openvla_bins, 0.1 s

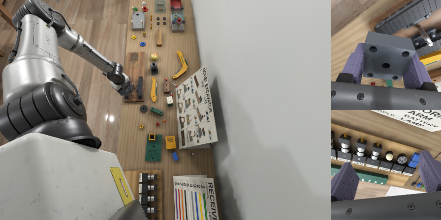R 30 555 565, -1 38 93, 50 80 -32, 94. L -254 -128 909, 0 36 93, 66 -70 27, 57. Base. Head 61 69. Camera 938, 0 -36 -93

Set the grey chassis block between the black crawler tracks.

128 128 128 128 128 128 255 133 118 131 128 117 100 125 128 128 128 128 128
